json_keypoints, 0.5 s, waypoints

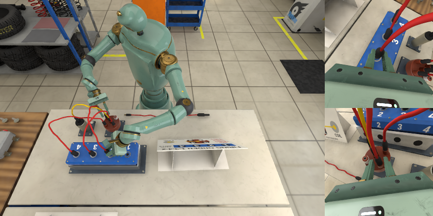R 530 144 144, 21 76 -61, 96 -26 0, 27. L 647 372 191, 60 -35 -73, -50 -86 0, 20. Base. Camera 620 720 957, -38 -37 -84, -70 71 1
{"right": {"points": [504.3, 52.2, 217.2, 506.8, 150.0, 143.8, 552.5, 137.4, 144.0]}, "left": {"points": [575.3, 413.0, 278.0, 636.7, 354.1, 191.0, 656.9, 389.0, 191.0]}, "base": [0.0, 0.0, 0.000]}

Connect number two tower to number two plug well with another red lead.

{"right": {"points": [504.4, 52.0, 217.2, 506.8, 149.9, 143.8, 552.6, 137.3, 144.0]}, "left": {"points": [574.2, 413.3, 264.2, 638.5, 358.1, 177.9, 653.7, 384.4, 177.8]}}
